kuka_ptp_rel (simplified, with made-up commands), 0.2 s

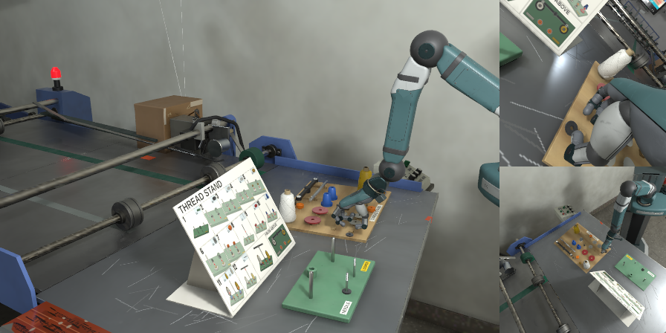R joints 37 47 127 -31 0, 436 -267 33, 0 0 -100, 79 -61 -1, 18, tips 17 24 107, 17 70 107, 6 44 74. Torso joints 803. Base. Camera 1010 1162 757, -17 -93 -32, -98 18 -2

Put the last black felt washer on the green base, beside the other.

PTP_REL {A1 0.13, A2 0.18, A3 -0.11, A4 -0.29, A5 0.09}
GRIP(18.6)
